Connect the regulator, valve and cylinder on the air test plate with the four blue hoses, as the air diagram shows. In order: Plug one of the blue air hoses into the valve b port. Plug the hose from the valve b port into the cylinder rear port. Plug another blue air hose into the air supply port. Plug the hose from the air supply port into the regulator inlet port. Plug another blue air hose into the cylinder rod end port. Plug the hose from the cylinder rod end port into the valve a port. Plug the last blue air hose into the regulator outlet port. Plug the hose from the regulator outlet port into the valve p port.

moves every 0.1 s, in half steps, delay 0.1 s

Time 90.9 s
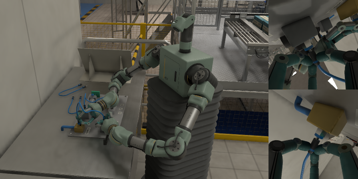C528 R421706555424519438563497422007t500486633i503508631m492508631e475692661 L458707556460521589409504458007t500515631i502492630m491493630e548693479

R505532502 L503530501
R503532501 Lt500477482i481517473m523515475
R504530500 Le504514512
R505522502e499500498 L503512501
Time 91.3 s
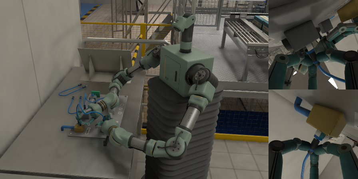C528 R421707555424519438563497422007t500486633i503508631m492508631e475693661 L458709556459520589409504458007t500515631i502493630m490493630e548694480

R505508502 L504504503
R503500501 L504498503
R503494501 L504492503
R503492501 L504490503
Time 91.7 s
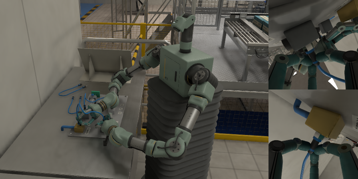C528 R421707555424520438563497422007t500486633i503508632m492507631e474692661 L458709556460521589409504458007t500515631i502492630m491492630e548694481

L504490503
R503496501 L504494503
R503500501 L504498503
hold
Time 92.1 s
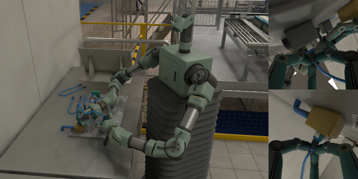C528 R421707555425521438563497422007t500486633i503508632m492507631e474692661 L458708556460522589409504458007t500514631i503492631m491492630e549694480

hold
hold
Rt500523481i478483472m523484474 Lt500488492i488510487m513509488
Rt500513490i489490486m512490487 Lt500501500i499500500m501500500
Rt500500497i505500498m497499498 Lt500502500i501499500m499500500
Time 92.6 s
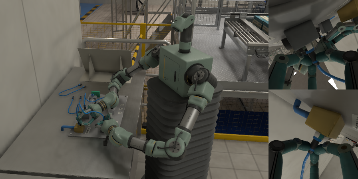C528 R421707555424521438563497422007t500486633i503508632m492507631e474692661 L458708556460521589409504458007t500515631i503492631m491492630e549694480

R503500501t500495500i512504501m491502501 Lt500502500i502499500m498499500
Ri514504502m490502502 Lt500503500i503499500m497498500
Rt500496500i513503502m490502503 Lt500503499i508497500m496499500
Rt500498500i506499501m495501502 Lt500504500i510498501m496499501
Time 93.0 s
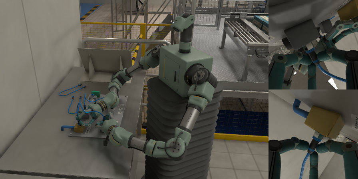C528 R421707554425521438563497422015t500482632i509510631m488508631e474692661 L458708556460521589409504458012t500518632i504491631m490491630e549694480

Rt500499500m499500501 Lt500501500i509500501m496500501
Rt500501500m501500500 Lt500499501i506501501m497500502
Ri503497501 Li504501501
Li504502501
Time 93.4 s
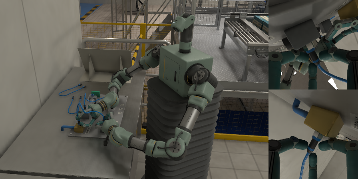C528 R421707554425521438563496422024t500480633i516511632m482509633e474692661 L458708556460521589409505458021t500521632i513489632m485490631e549694480

Ri503496501 Li504502501
R502498504 Li504502501
R502496504i503496501m501500500 Li505502501
R506486508 L502498499
R512474514 L504494495
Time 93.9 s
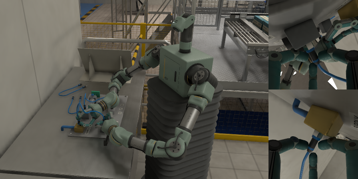C528 R422707554425521438563496422023t500481633i517510633m483510633e474692661 L458708556460521589409505458021t500519632i515489632m484490633e549694480

R521456523501500502500 L507490487i505503502
R528436533504500500500i500499500 L513482477
R526416545512500498500i498501499 L518472466498500501500
R515400560527500495500i498502499e458412540 L526460455494500501500i499500499
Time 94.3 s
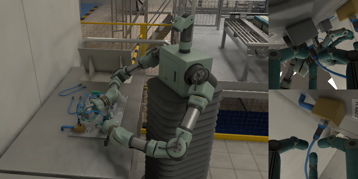C528 R425702558425522438563497422023t500481633i519507633m484510633e474690665 L459707554460521589409505458023t500519632i519492634m484490633e550693479

R498394573541498492500i498502499e449378545 L530446446487500498500i497499499
R479398585554496488500 L534432444477500494500i497498499
R465414602561492484500 L535416446469502492500
R455434618566490479500 L538402447458502488500
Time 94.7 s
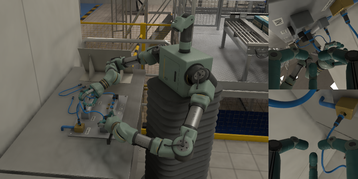C528 R424683573427542446564514425023t500481633i517509633m484510633e466671673 L465697543460531586410502457023t500519632i518491633m484490633e554685470

R448458631565488478500 L541400445450504486500
R444474640562484477500 L546406440447502485500
R441488643561482475500 L553426432446504483500
R442492645560480473500 L559446422446504483500
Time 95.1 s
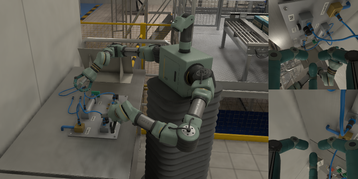C528 R415677596438569463573533440023t500481633i517509632m484510633e466648685 L472681533465558573409497459022t500519632i517490633m484490633e554661458

R441496643557478470500 L564466410446506483500
R440498641556474469500 L569482403448506482500
R444506635555472467500 L572492400448506482500
R449524623554472465500 L574496400450508481500
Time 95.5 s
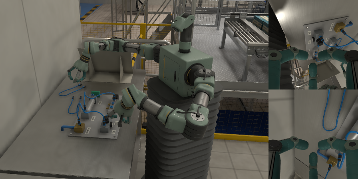C528 R405677620454586480584536460023t500481633i517509632m484510633e469639691 L482676518472579554408494462022t500519632i517490633m484490633e559643453

R455552609550470463500 L574498399449508479500
R459586591549470459500 L574500399449508479500
R466612574546470458500 L572502400448508478500
R472626559541472461500 L571506402448508478500
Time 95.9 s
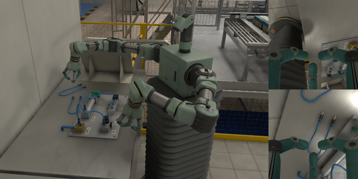C528 R396688643480598506597520490023t500481633i517509632m484510633e465638684 L496677497485596523405493468022t500519632i517490633m484490633e566633451

R481624546533478467500 L567512409450508477500
R490614532522484477500 L562514420455508478500
R497594520513490486500 L550514436461506482500
R500566509 L537512454472506485500
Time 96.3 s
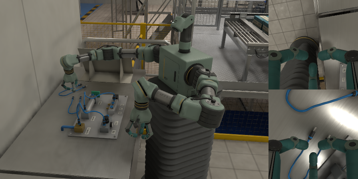C528 R392710651498598522600501505023t500481633i517509632m484510633e458647669 L508679480499600494404497474022t500519632i517490633m484490633e571627450

R502538504 L524508472482504491500
R503518501
R503504501501500502500
L503498501499500498500
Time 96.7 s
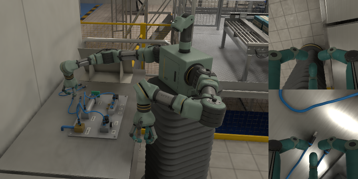C528 R392717652499597523600499506023t500481633i517509632m484510633e458652666 L512680475503599484403499476022t500519632i517490633m484490633e572626450

hold
hold
R504504500t500495500i504503500m495502500
R506510499
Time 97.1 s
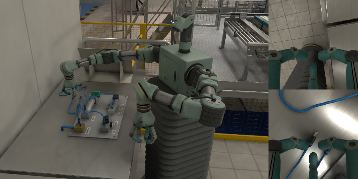C528 R392717652499597524600499506023t500481633i517509632m484510633e458652666 L512680475504599484403500476022t500519632i517490633m484490633e571626450

R507524501501502502500m496502500
R506532499
R504534500
R504528500
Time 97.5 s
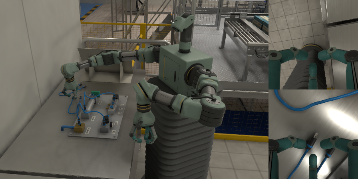C528 R393722652499597524600500505032t500476633i521512633m479512633e458654665 L512680475504599484403500476022t500519632i517490633m484490633e571626450

R504520500
R504512500
hold
hold
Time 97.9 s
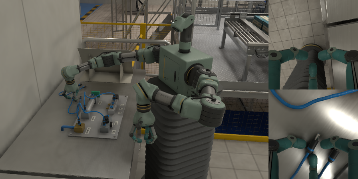C528 R393726652499597524600500505032t500476633i521512633m480512632e458656664 L512680475504599484403500476022t500519632i517490633m484490633e571626450

hold
Rm498501501
hold
Rt500505500i497498500m502499501
R502502504i496497500m503498501
R503504505t500505500
R503506505t500504500i496497500m503498501
